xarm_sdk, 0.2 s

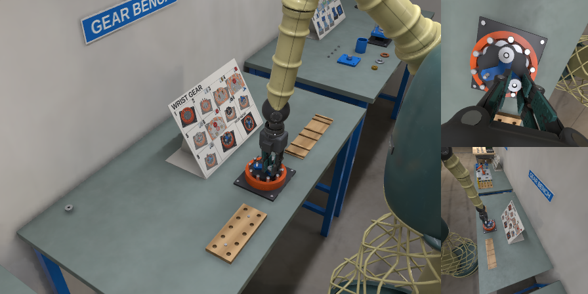R 528 -112 84, -1 0 -100, -93 37 1, 22. Base. Camera 456 971 1019, 18 -76 -62, -98 -22 -1
arm.set_servo_cartesian([527.8, -112.0, 83.5, 179.4, -0.1, -111.5])
arm.set_gripper_position(165)
base.move(0.0, 0.0, 0.0)

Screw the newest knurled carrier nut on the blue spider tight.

arm.set_servo_cartesian([527.9, -112.1, 83.4, 179.6, -0.4, -127.5])
arm.set_gripper_position(0)
base.move(-0.1, 0.0, 0.0)
